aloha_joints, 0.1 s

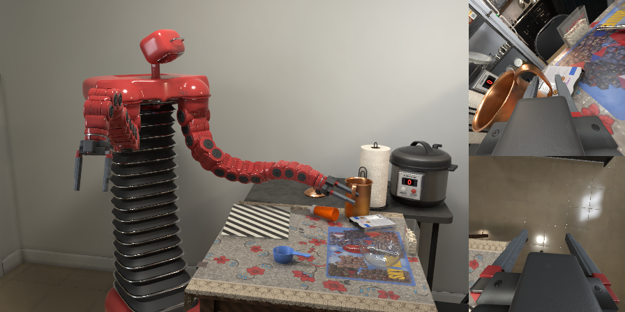R joints 17 37 6 6 -9 -36 12, 709 -494 348, 31 -26 -91, -70 -72 -4, 80. L joints 6 14 23 14 28 -12 -27, 735 600 118, 79 52 -34, 30 -80 -51, 34. Torso joints 579. Camera 2068 -869 779, -81 53 -24, 54 84 0
[0.111, 0.237, 0.394, 0.249, 0.492, -0.202, -0.476, 0.42, 0.294, 0.638, 0.100, 0.103, -0.149, -0.634, 0.206, 1.00, 0.579]

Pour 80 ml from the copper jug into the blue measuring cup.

[0.112, 0.260, 0.371, 0.219, 0.483, -0.184, -0.548, 0.42, 0.294, 0.638, 0.100, 0.103, -0.149, -0.634, 0.206, 1.00, 0.579]
